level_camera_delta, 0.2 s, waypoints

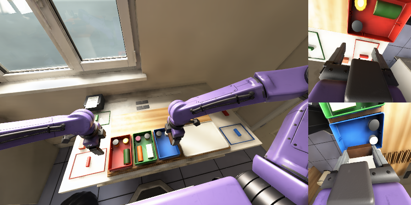R 96 514 240, -1 100 0, -20 0 98, 71. L -266 526 204, 0 100 0, 21 0 -98, 81. Base. Camera 636, 0 73 68, 100 0 0

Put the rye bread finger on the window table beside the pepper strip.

R577504545500500499496 L545496487500500500500 B500500500
